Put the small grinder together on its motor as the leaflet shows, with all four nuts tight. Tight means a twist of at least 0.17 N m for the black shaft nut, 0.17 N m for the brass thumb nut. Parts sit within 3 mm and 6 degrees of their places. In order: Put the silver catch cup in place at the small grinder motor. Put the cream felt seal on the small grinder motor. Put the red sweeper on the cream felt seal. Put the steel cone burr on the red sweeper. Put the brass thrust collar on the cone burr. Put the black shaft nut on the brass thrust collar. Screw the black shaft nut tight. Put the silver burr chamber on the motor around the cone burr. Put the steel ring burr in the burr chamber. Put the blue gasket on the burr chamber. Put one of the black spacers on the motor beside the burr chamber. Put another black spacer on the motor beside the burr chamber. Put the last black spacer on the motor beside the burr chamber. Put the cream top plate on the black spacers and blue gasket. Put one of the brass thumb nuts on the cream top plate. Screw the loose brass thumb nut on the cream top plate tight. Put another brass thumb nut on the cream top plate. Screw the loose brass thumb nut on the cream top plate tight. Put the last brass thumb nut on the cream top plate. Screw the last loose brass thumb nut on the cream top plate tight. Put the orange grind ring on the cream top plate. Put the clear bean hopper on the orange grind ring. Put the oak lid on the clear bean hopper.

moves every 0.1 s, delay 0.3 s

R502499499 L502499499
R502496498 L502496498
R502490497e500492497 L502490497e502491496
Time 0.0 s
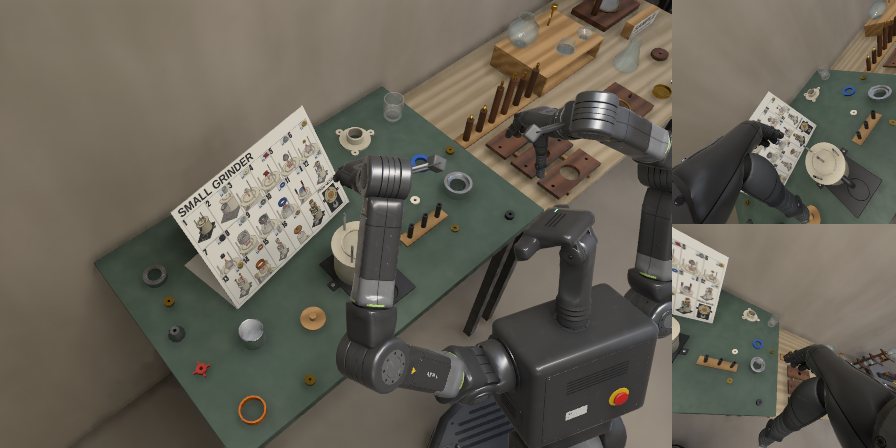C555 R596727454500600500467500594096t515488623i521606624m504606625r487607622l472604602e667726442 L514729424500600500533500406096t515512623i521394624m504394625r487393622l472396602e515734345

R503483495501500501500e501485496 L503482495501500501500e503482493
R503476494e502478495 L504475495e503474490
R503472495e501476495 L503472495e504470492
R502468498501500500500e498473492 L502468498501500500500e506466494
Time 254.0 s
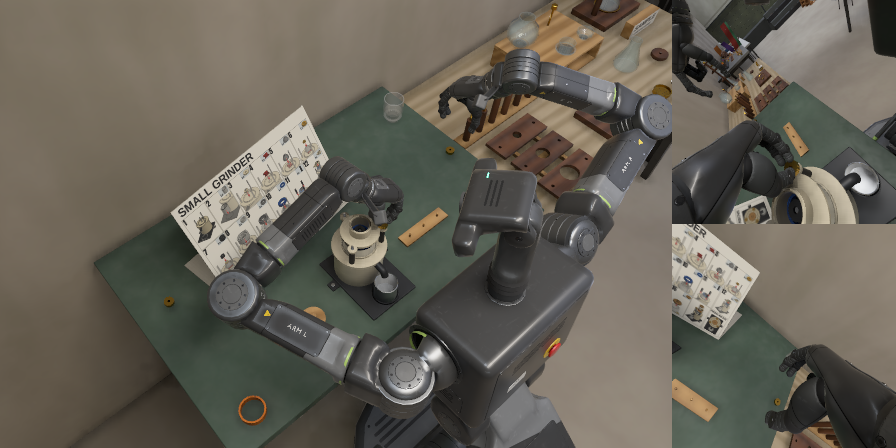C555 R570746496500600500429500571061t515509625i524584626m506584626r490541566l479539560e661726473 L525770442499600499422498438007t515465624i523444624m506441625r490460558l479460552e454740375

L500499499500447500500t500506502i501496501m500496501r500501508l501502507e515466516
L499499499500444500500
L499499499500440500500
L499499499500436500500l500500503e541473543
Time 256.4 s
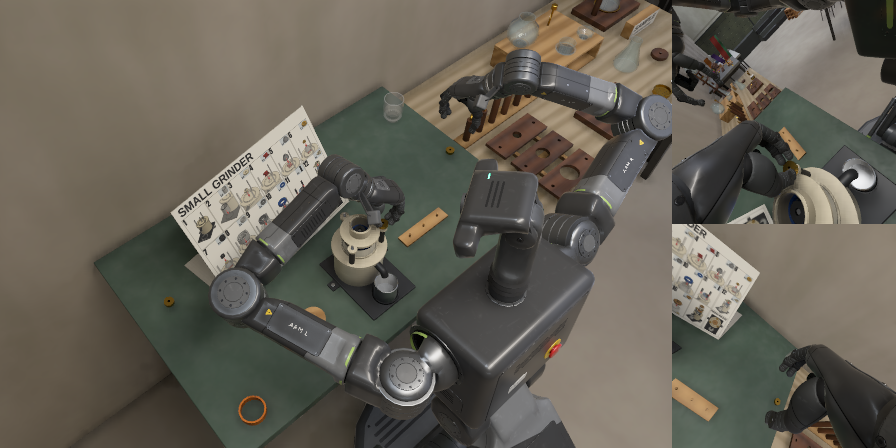C555 R570746495500600500429500571061t515509625i524584626m506584626r490541566l479539560e661726473 L526770442499600500407499462012t516467624i524440625m506440626r490460566l479461560e455739376

L499497498501447499500t499500500
L500498498501449499500t502499500
L500498499501449499500t504499500e506463499
L500498500500448500500
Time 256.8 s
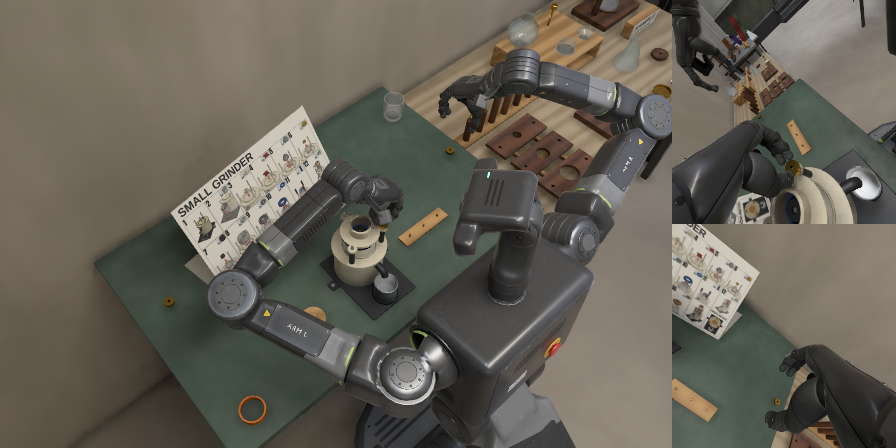C555 R570746496500600500429500571061t515509625i524584626m506584626r490541566l479539560e661725473 L525770442499600500427499432013t511468624i524440625m507440625r490460566l479461560e454738374

L499498500500446500500
L499499499500442500500
L499499499501438500500e536470539
L499499498500436500500
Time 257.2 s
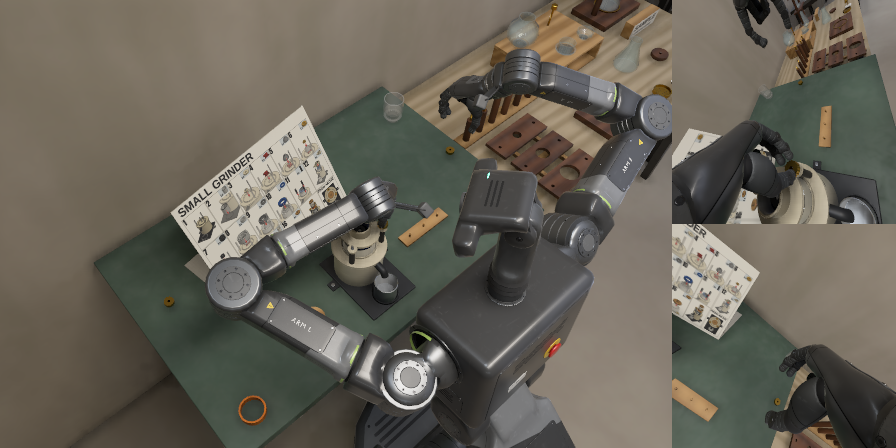C555 R570746496500600500429500571061t515509625i524584626m506584626r490541566l479539560e661726473 L525769442500600499486499401012t515467625i524440625m506440625r490460566l479461560e455725373

L500499498500435500500e553462538
L500500498499434501500e562450529
L499501498500463501500e544456510
L499505498500510501500
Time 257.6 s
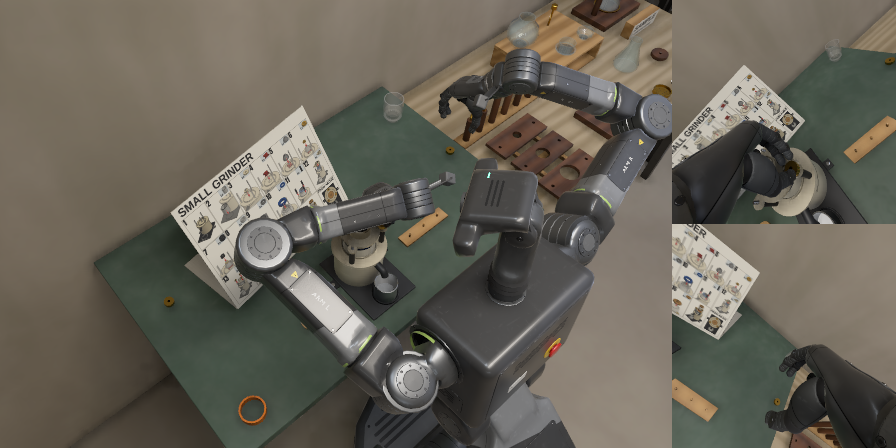C555 R570746496500600500429500571061t515509625i524584626m506584626r490541566l479539560e661725473 L525769442501600500563499422012t515467625i524440625m506440625r490460566l479461560e467714386

L499506498499549500500
L500505498499565499500m500499501
L500505499499566499500m500498502
L501505499500562500500t498500500
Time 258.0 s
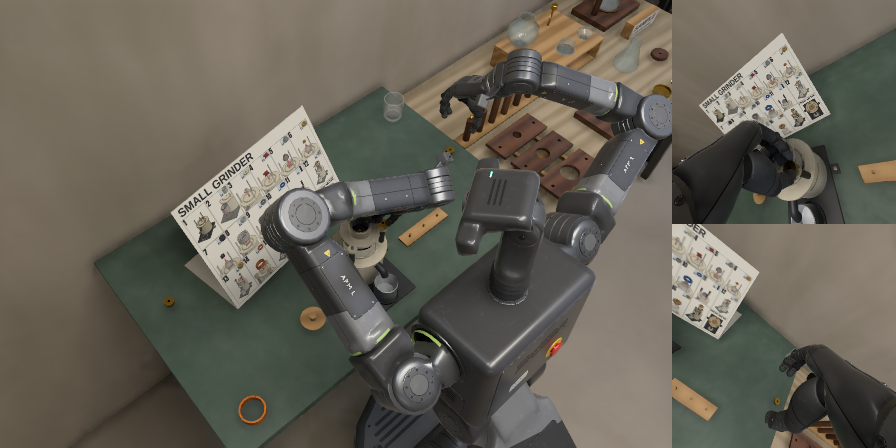C555 R570746496500600500429500571061t515509625i524584626m506584626r490541566l479539560e661725473 L525770442499600501581501442011t515467625i524440625m506441624r490460566l479461560e481700390

L501505499500559500500t497500500m500497503
L501504498500554500500m501496503e474528474
L500505498500551499500m501495504
L500505499500548499500t497499500
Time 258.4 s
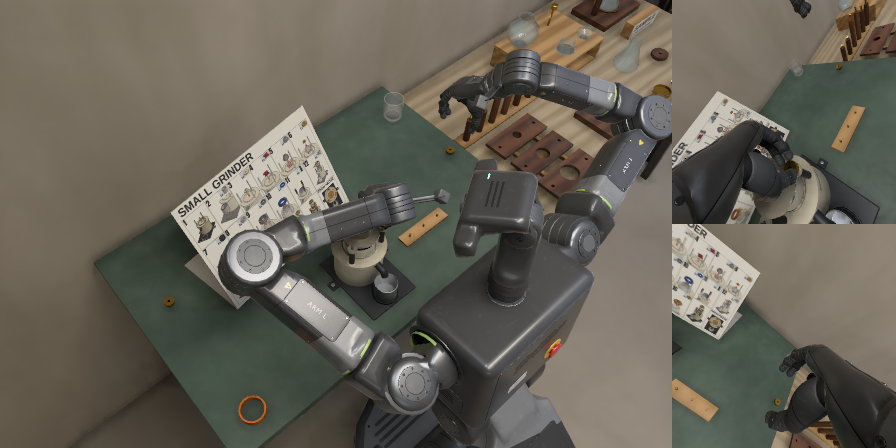C555 R570746495500600500429500571061t515509625i524584626m506584626r490541566l479539560e661725473 L525770442499600500510500401011t517467625i524440625m506442623r490460566l479461560e463710377

L500505499500547499500m501494504e489545503
L500505499499546499500e494558514
L499505499499550499500t498499499m501492503e502570525
L499505499499557500500m500492503e513558534
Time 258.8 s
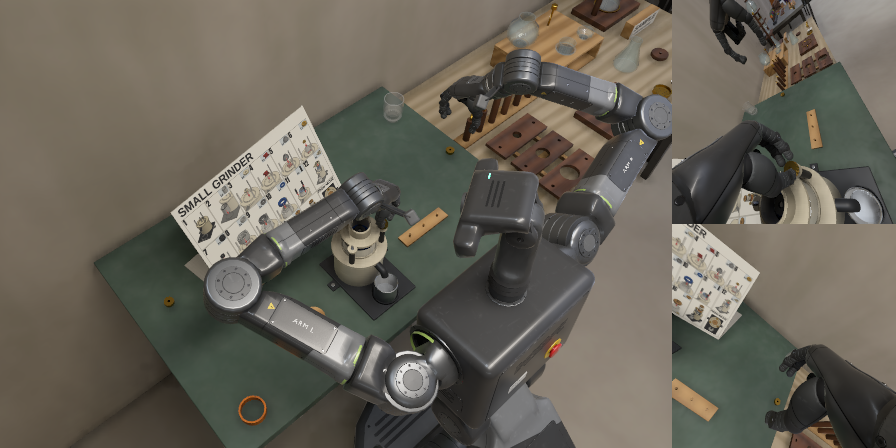C555 R570746495500600500429500571061t515509625i524584626m506584626r490541566l479539560e661726473 L526770442499600500447500415011t515467625i524440625m506443624r490460566l479461560e455719369

L499503498500539499500m500491504
L500499499500497499500t499501500m500490505
L499497499500462500500e489479479
L499497499500449500500t501501501m500494503
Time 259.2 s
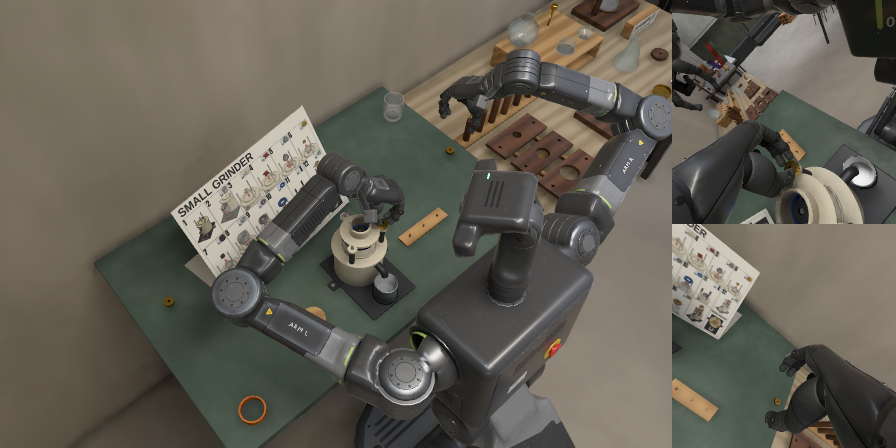C555 R570746495500600500429500571061t515509625i524584626m506584626r490541566l479539560e661726473 L525770442499600500406499467009t514466624i524440625m506443624r490460566l479461560e455741377

L499496498500448499500m500504498
L500498499501449499500m500506497e500468491
L500499500501450499500t501500500e507463500
L500499500501449500500
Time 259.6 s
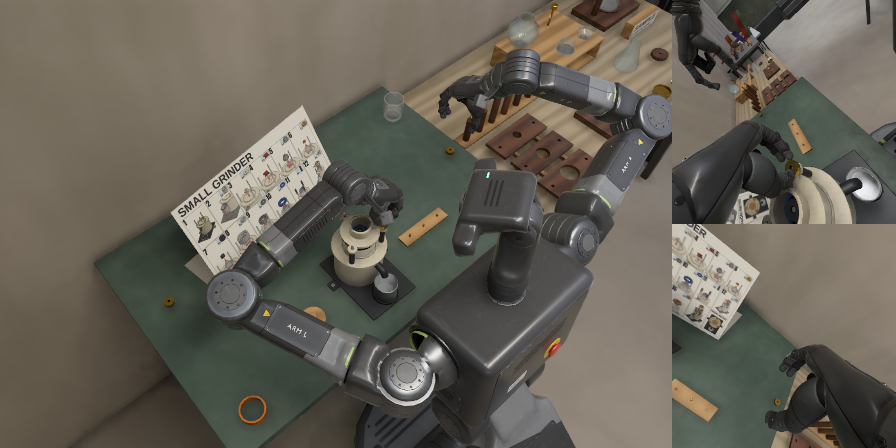C555 R570746495500600500429500571061t515509625i524584626m506584626r490541566l479539560e661726473 L525770442499600500429499430015t514467624i524440625m506434628r490460566l479461560e453736373

L500499499500447500500
L499498499500443500500
L499498499500438500500e537469539
L499499498500435500500
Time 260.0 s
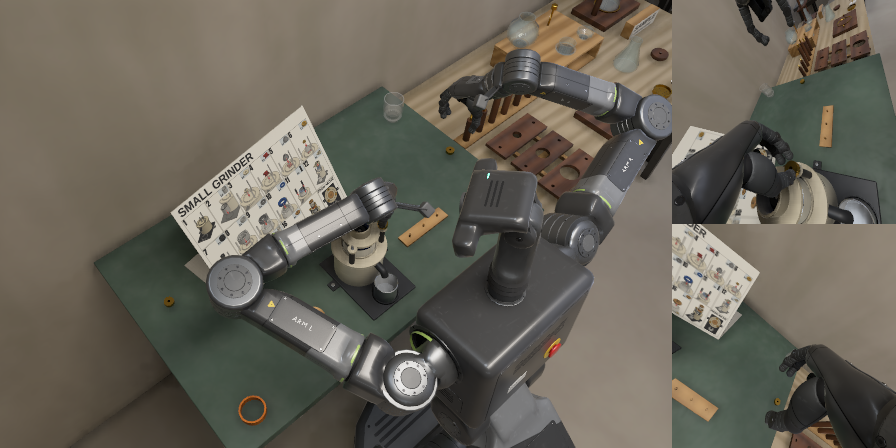C555 R570746496500600500429500571061t515509625i524584626m506584626r490541566l479539560e661726473 L525770442499600500488500401012t515467625i524440625m506439626r490460566l479461560e455723373

L499499498500434500500e553467539
L499500497500435501500e555464531
L499501498500468501500
L500506498499516501500
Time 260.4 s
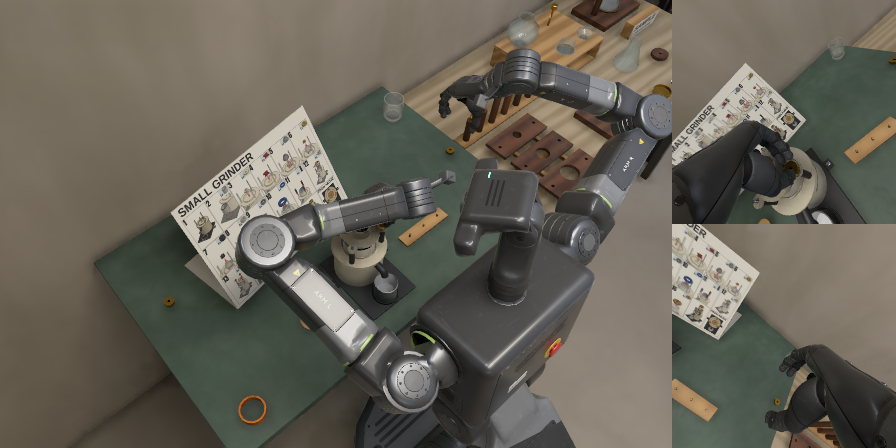C555 R570746496500600500429500571061t515509625i524584626m506584626r490541566l479539560e661725473 L525769442501600500565499424012t515467625i524440625m506439626r490460566l479461560e468713386

L499507498499552500500
L499504498499564499500e453520463
L500504498499565500500e454524460
L500504499500561500500m500501500e461527462
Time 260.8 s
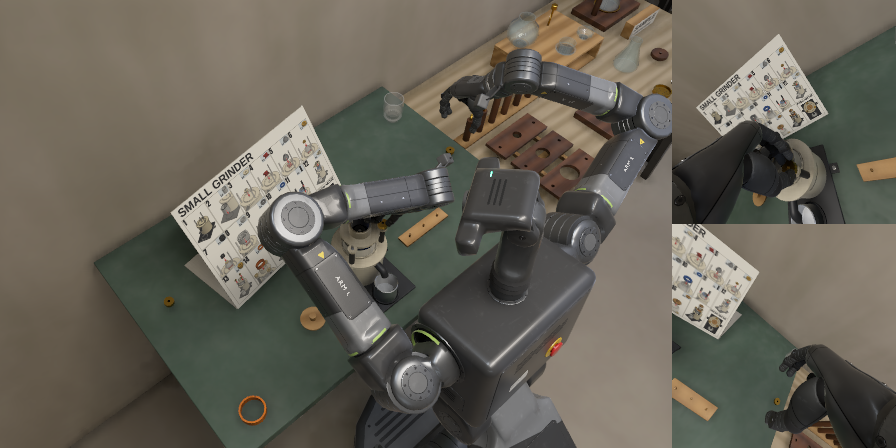C555 R570746496500600500429500571061t515509625i524584626m506584626r490541566l479539560e661725473 L525770443500600500580500439012t516467624i524440625m506439626r490460566l479461560e478705392

L500503499500557500500t497500500e467528466
L499503499500553499500
L499504499500551499500t496500500m500501499
L499504500500548499500
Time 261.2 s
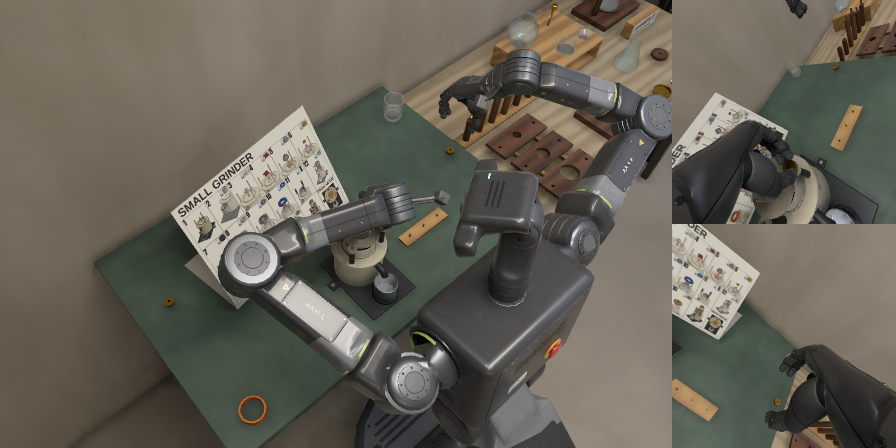C555 R570746495500600500429500571061t515509625i524584626m506584626r490541566l479539560e661725473 L525771442500600500509500400012t517467624i524440625m506439626r490460566l479461560e462712377

L499503500500547499500e492536502
L499503501500548499500e497553514
L499503500500553499500e506569528
L499504500500558499500t496500500
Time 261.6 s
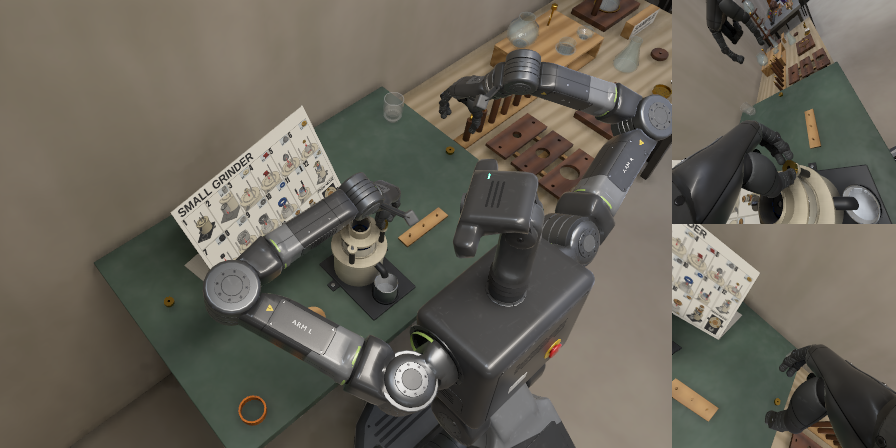C555 R570746495500600500429500571061t515509625i524584626m506584626r490541566l479539560e661726473 L526771442499600499445499416012t516466624i524440625m506439625r490460566l479461560e454722370

L500504500500546498500
L501503500500525498500
hold
hold
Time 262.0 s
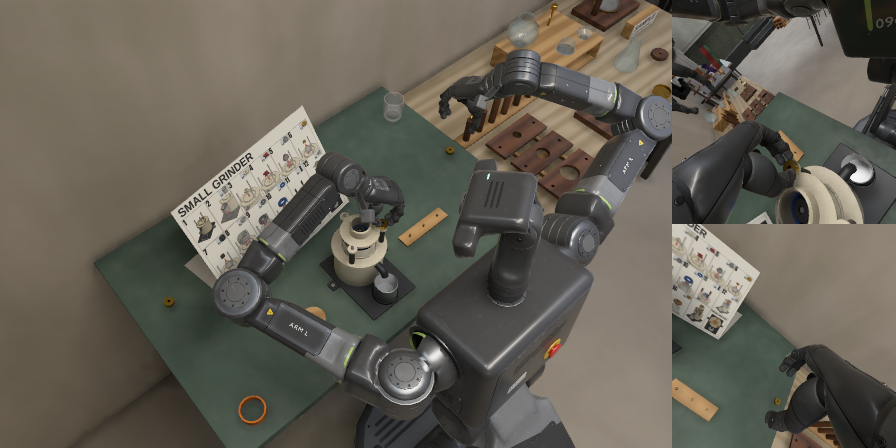C555 R570746495500600500429500571061t515509625i524584626m506584626r490541566l479539560e661726473 L525771442499600500404499471011t516466624i524440625m506440625r490460566l479461560e456743378

hold
L500500500500477500500
L499497501500455500500
L499496500500445499500e484475470
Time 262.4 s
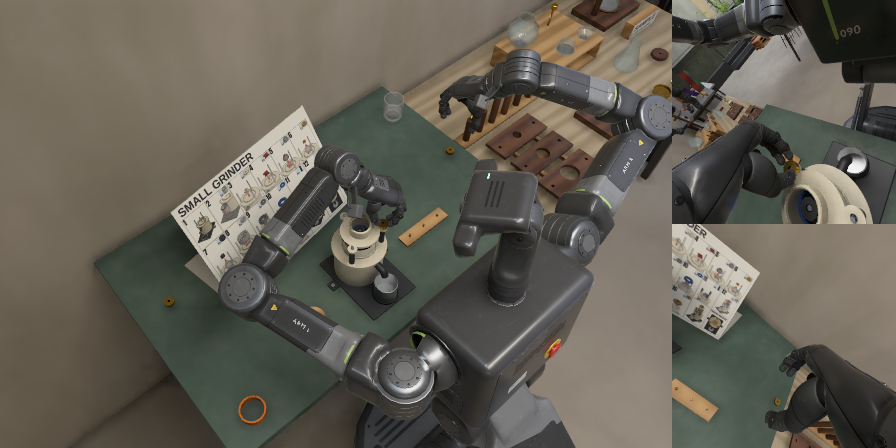C555 R570746495500600500429500571061t515509625i524584626m506584626r490541566l479539560e661726473 L525770442500600500401500484012t514467624i524440625m506440625r490460566l479461560e458745382

L499496499501447498500
L500497498501448499500t502500500
L501498498501449499500t503500500e503469498
L500499499500449499500
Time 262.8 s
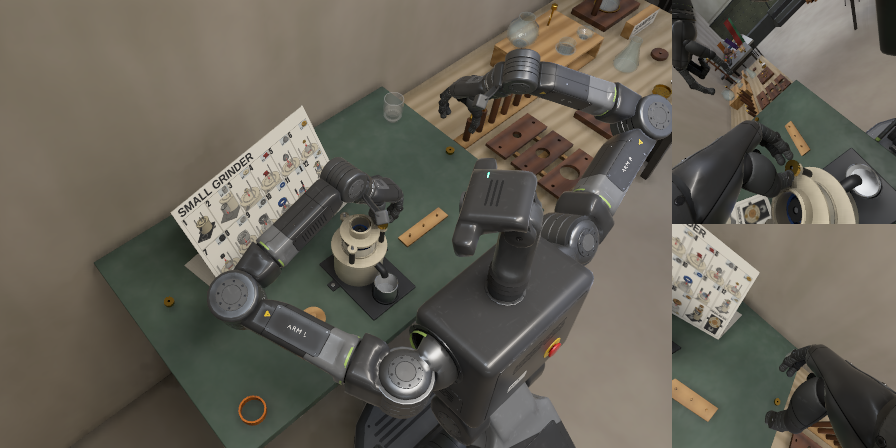C555 R570746496500600500429500571061t515509625i524584626m506584626r490541566l479539560e661726473 L525770442499600499424499435012t512467624i524440625m506440625r490460566l479461560e454740375

L500499500500446500500e516467519
L499499500500443500500
L499498499501440500500
L499499498500437500500e541473542
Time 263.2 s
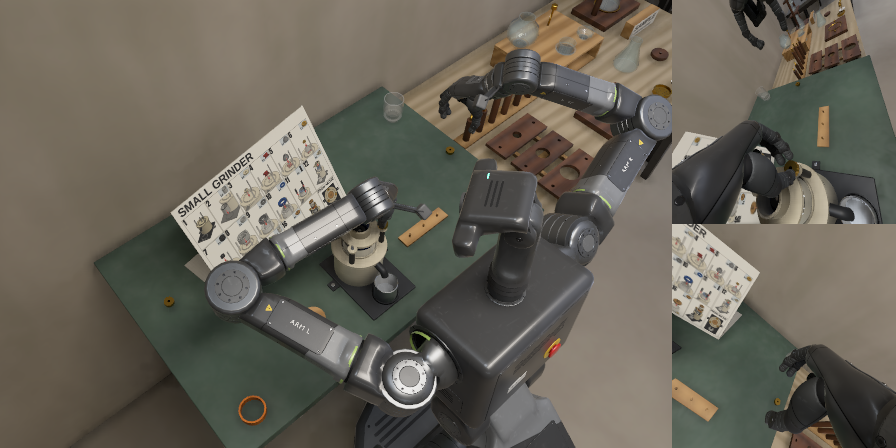C555 R570746496500600500429500571061t515509625i524584626m506584626r490541566l479539560e661726473 L525770442500600499483499401012t515467624i524440625m506440625r490460566l479461560e454728373

L499499498500435501500e552458538
L499499499499433501500e561446530
L499500498500455501500e547456515
L500504498500501501500
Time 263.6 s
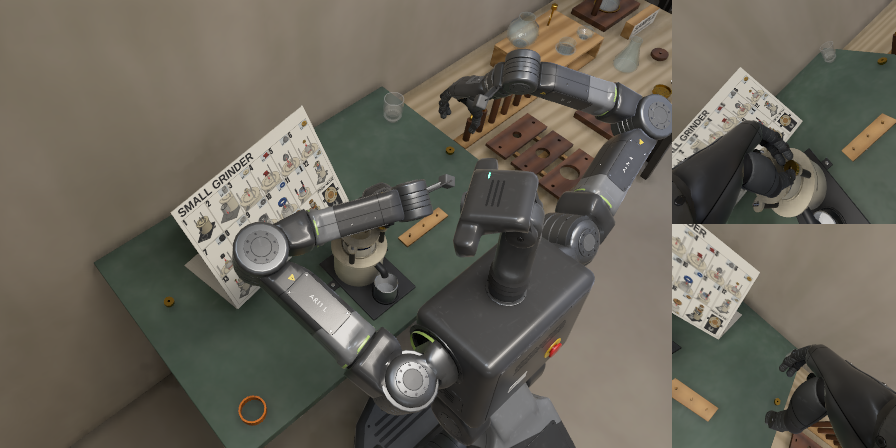C555 R570746495500600500429500571061t515509625i524584626m506584626r490541566l479539560e661725473 L525770442501600500560499420012t515467624i524440625m506440625r490460566l479461560e466717386

L500507498499543500500
L499505498499563499500m500499501
L500505499499566499500m500498502
L501505499499563500500m500497503
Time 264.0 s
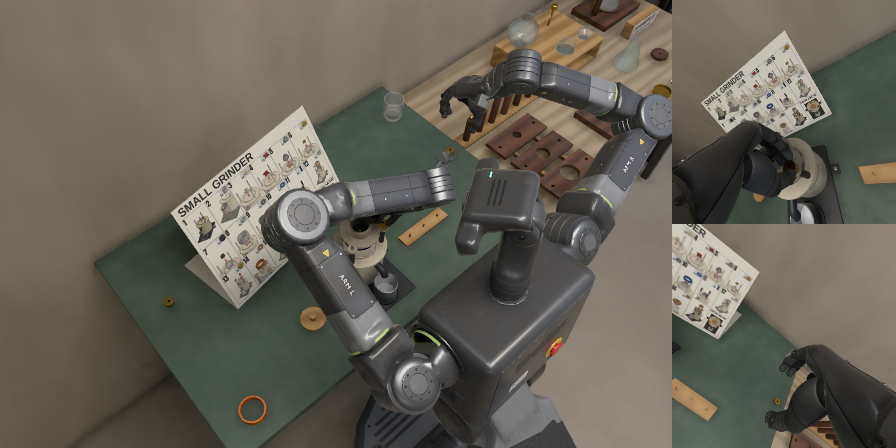C555 R570746496500600500429500571061t515509625i524584626m506584626r490541566l479539560e661725473 L525770442499600501583501445011t515467624i524440625m506441624r490460566l479461560e481702392

L501504499500560500500t497500500e464530465
L500504498500555500500m501495504
L500505498500551499500
L500505499500549499500t497500500m501494504
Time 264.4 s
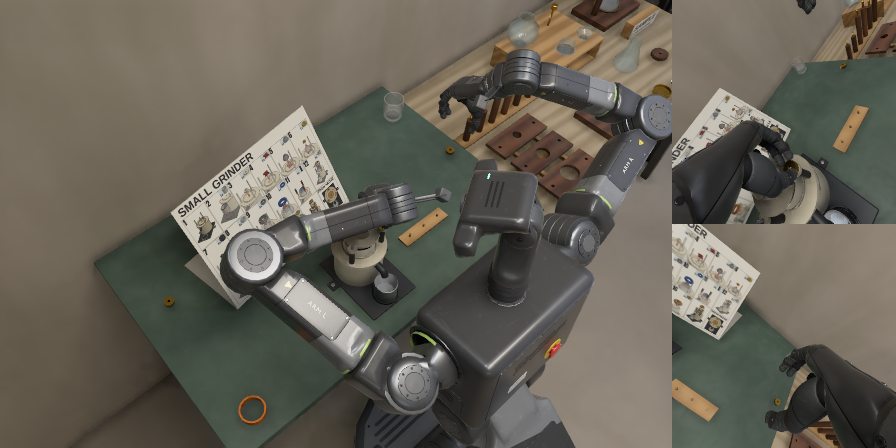C555 R570746495500600500429500570061t515509625i524584626m506584626r490541566l479539560e661726473 L525770442500600500524500403011t517467624i524440625m506442623r490460566l479461560e463711378

L500505499500548499500
L500505499500548499500m501493504e495551512
L499505499499552499500t498499500m500492504e501568524
L499505499499557499500m500491504e511562533
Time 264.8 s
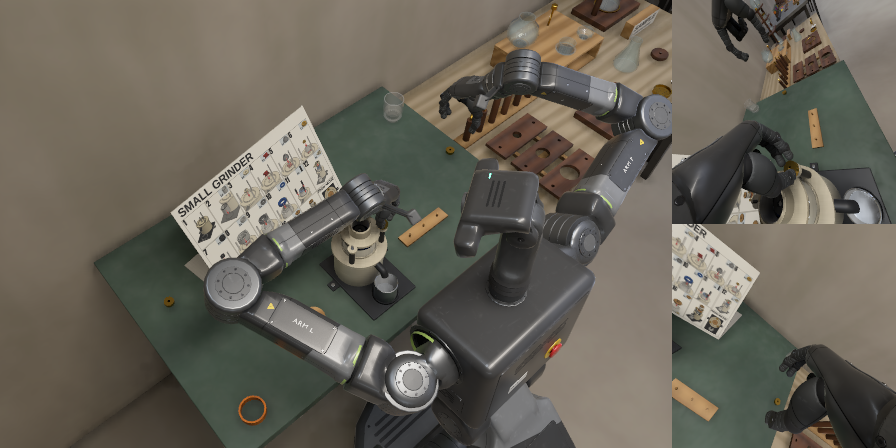C555 R570746495500600500429500571061t515509625i524584626m506584626r490541566l479539560e661725473 L525770442499600500449500414011t515467624i524440625m506443624r490460566l479461560e455720369

L499503499499541499500m500490504
L499500500500500499500m501489505
L499497500500463500500m501488505
L499497499500448500500m500493503
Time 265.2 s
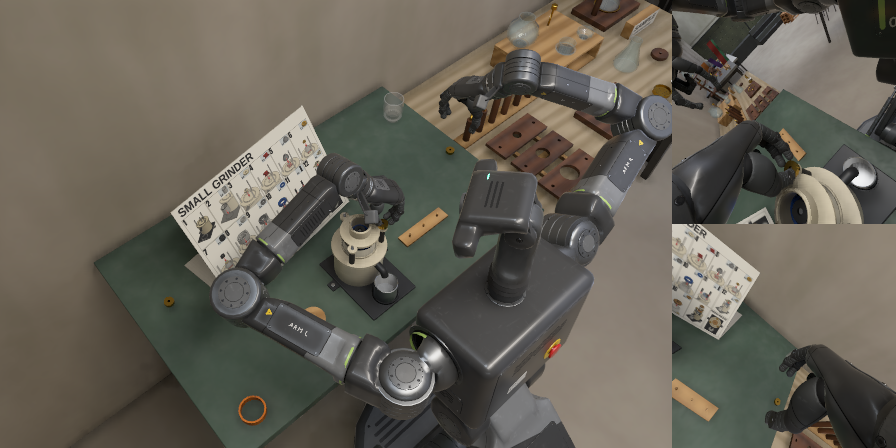C555 R570746495500600500429500571061t515509625i524584626m506584626r490541566l479539560e661726473 L525770442499600500406499466009t515466624i524440625m506443624r490460566l479461560e455740377

L500497498501448499500t500501500m500504498
L500498499501448499500t501501500m500507497e500471493
L500498499501449499500t502501500m500506497e507463501
L500499499500449500500
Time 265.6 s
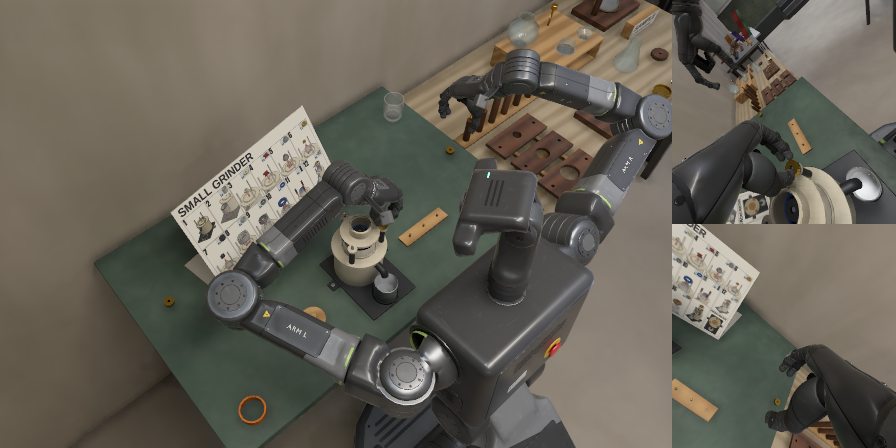C555 R570746496500600500429500571061t515509625i524584626m506584626r490541566l479539560e661726473 L525770442499600499429499430015t513466624i524440625m507433629r490460566l479461560e453738374

L500499499500446500500t501500500
L499499499500441500500
L499498499501438500500e536473540
L499499499501435500500e545470542
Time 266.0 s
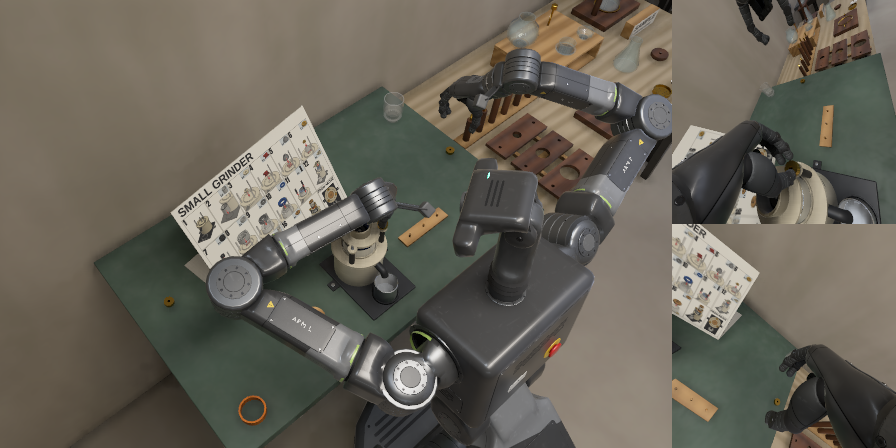C555 R570746496500600500429500571061t515509625i524584626m506584626r490541566l479539560e661725473 L525770442499600499490499401012t515467624i524440625m507440625r490460566l479461560e455725373

L499499498500433500500e555457536
L499499498499436501500e560449526
L500502498500473501500e535463507
L500506499500520500500e492495489
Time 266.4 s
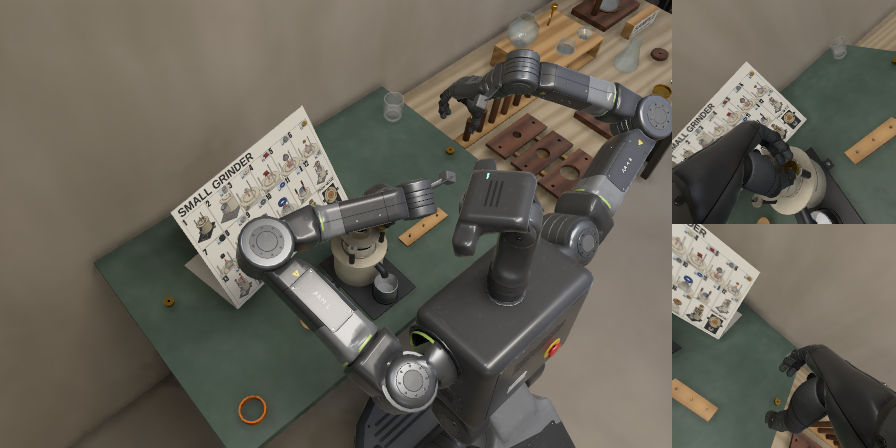C555 R570746496500600500429500571061t515509625i524584626m506584626r490541566l479539560e661726473 L525770442501600500558500418012t515467624i524440625m507440625r490460566l479461560e468715387

L499506498499554499500
L499504498499565500500
L499504498500565500500
L500504499500562500500t497500500e459530462
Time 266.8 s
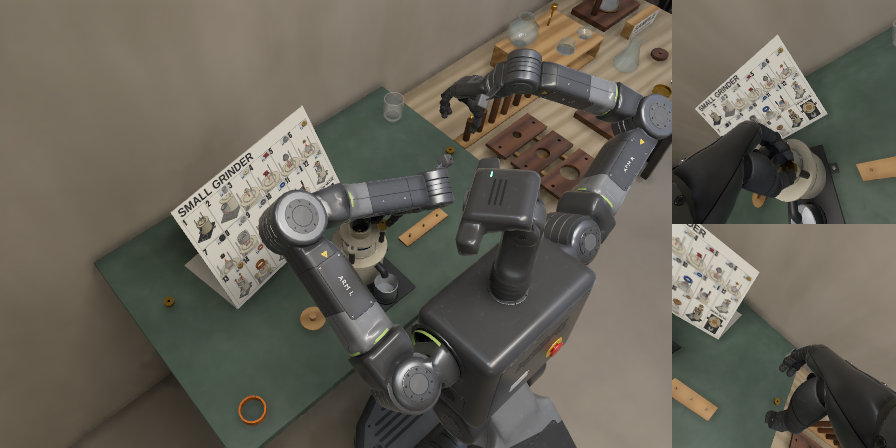C555 R571746496500600500429500571061t515509625i524584626m506584626r490541566l479539560e661725473 L525771443500600500584501446012t515467624i524440625m507439625r490460566l479461560e480702391

L500503499500558500500e467528466
L500503499500554500500t496500500
L499503499500550500500
L499503500500548499500t496500500m499502500
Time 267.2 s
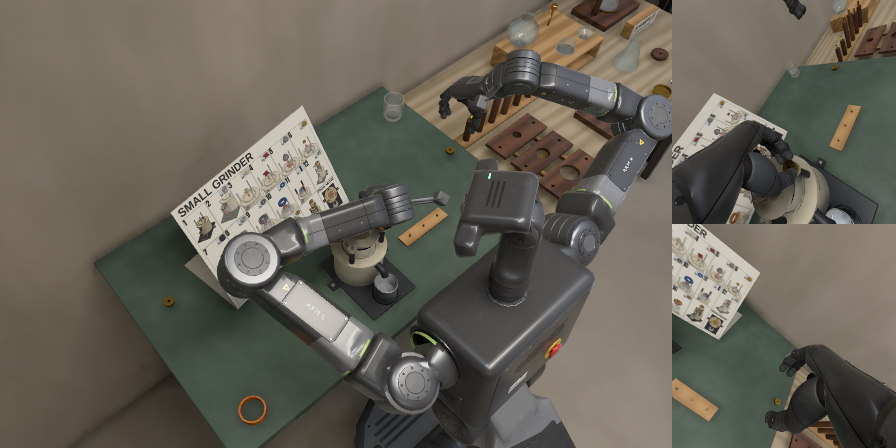C555 R570746495500600500429500571061t515509625i524584626m506584626r490541566l479539560e661725473 L525771442500600499507499400012t517466624i524440625m507439625r490460566l479461560e462711376

L499503500501548499500e490541502
L499503500501549499500e495558514
L498504500500553499500e504566526
L498504500499558499500e514552534
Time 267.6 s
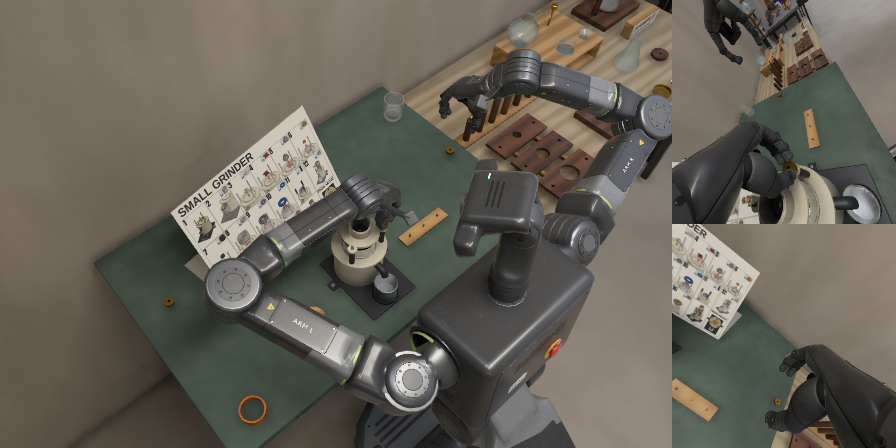C555 R570746495500600500429500571061t515509625i524584626m506584626r490541566l479539560e661726473 L526771442499600499444499417012t516467624i524440625m506440625r490460566l479461560e455721370

L499503500500544499500m501500500
L500503501500523499500t495500501
Lm501499500
L499504500500501499500t494500500m500499500
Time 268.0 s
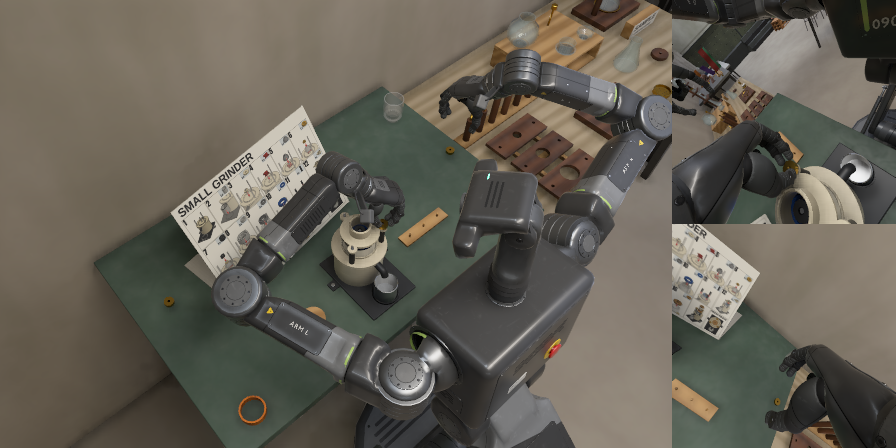C555 R570746495500600500429500571061t515509625i524584626m506584626r490541566l479539560e661726473 L526771442499600500404499473011t516467624i524440625m506440625r490460566l479461560e456741378

hold
hold
L497500501500478499500t494505500i500496501m500496500
L496496500500456499500t494510500i500492501m500492500
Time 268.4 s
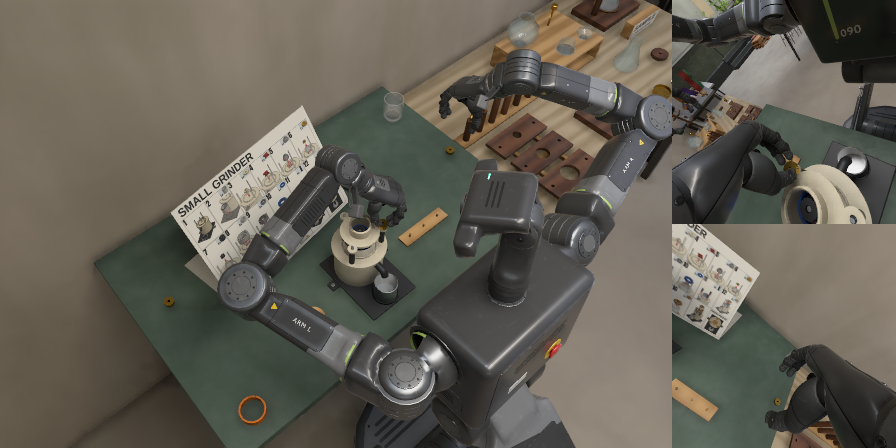C555 R570746495500600500429500571061t515509625i524584626m506584626r490541566l479539560e661726473 L526770441499600500401499484011t516466625i524440625m507440625r490460566l479461560e458743381

L496496499500444499500t494512500
L499496497501446499500t501507500i500495500
L500498497501448500500t504504500
L501499498501450500500t504501500
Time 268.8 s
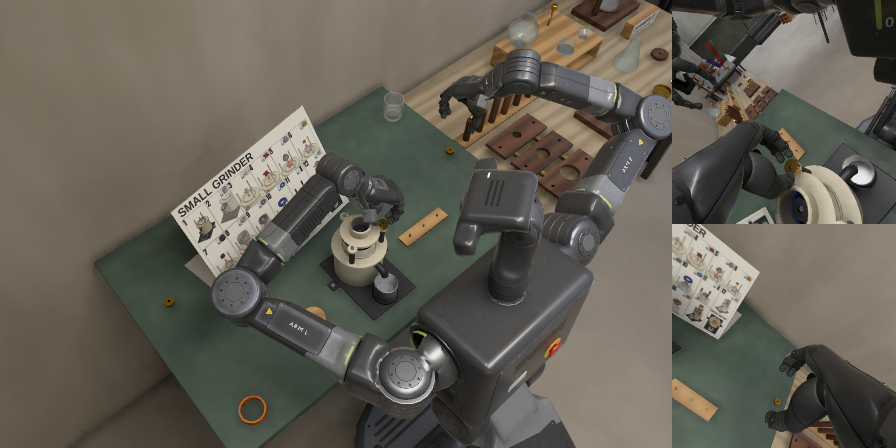C555 R570746496500600500429500571061t515509625i524584626m506584626r490541566l479539560e661726473 L525770442499600499413499450022t511472625i524435626m506434625r490460566l479461560e455741377

L501499499501449499500
L502499499501447499500
L501499499500444500500
L501499499500441500500
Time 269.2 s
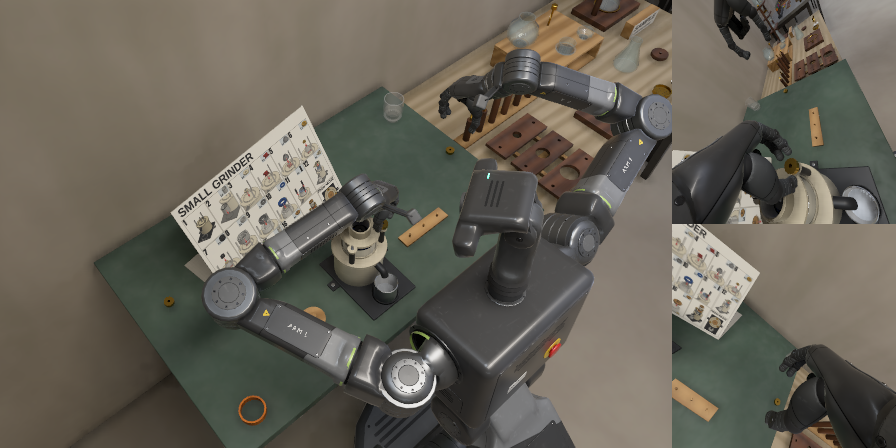C555 R570746495500600500429500571061t515509625i524584626m506584626r490540566l479539560e661726473 L525770441499600500465499406029t514476624i524431626m506432625r490460566l479461560e453731371

L500500499500446500500
L500505499500466501500
L500509499500486501500
L499509498
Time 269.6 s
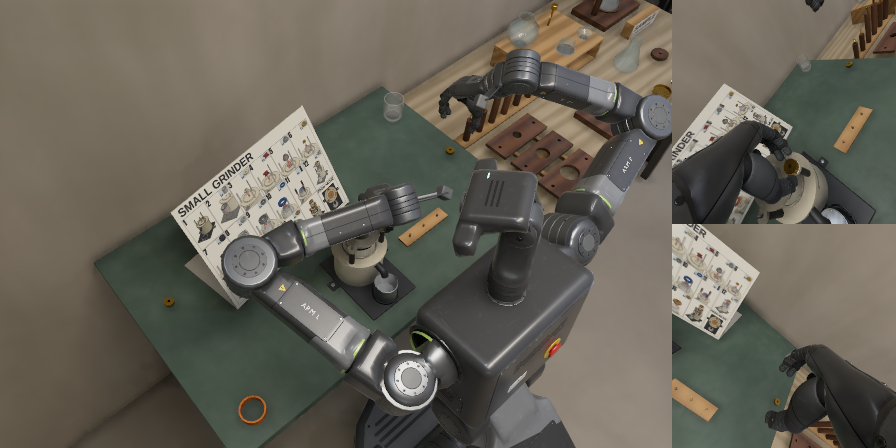C555 R570746496500600500429500571061t515509625i524584626m506584626r490540566l479539560e661726473 L525770442501600500538500408029t515475624i524431626m506432625r490460566l479461560e461721382

L499505498
hold
L500500499
hold
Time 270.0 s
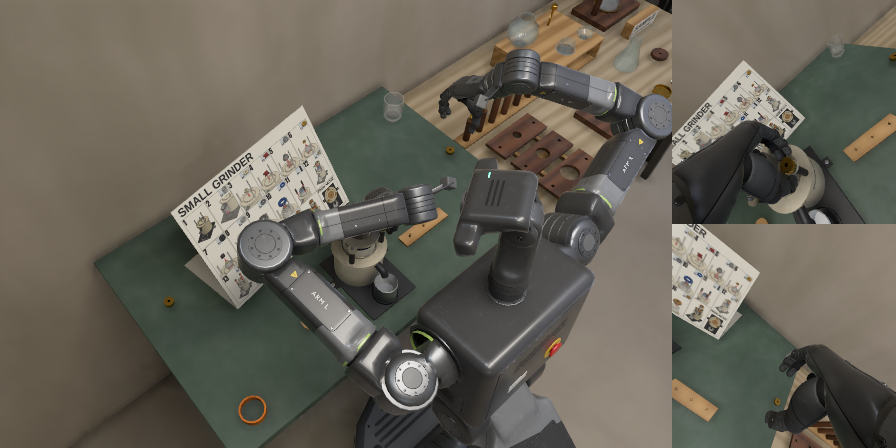C555 R570746495500600500429500571061t515509625i524584626m506584626r490540566l479539560e661725473 L525773442500600500556501417029t515475624i524431626m506432625r490460566l479461560e467720388

L500500499
hold
hold
Lt500499500i500502500m500501500
L500499499500499500500t500495500i500506500m500505500
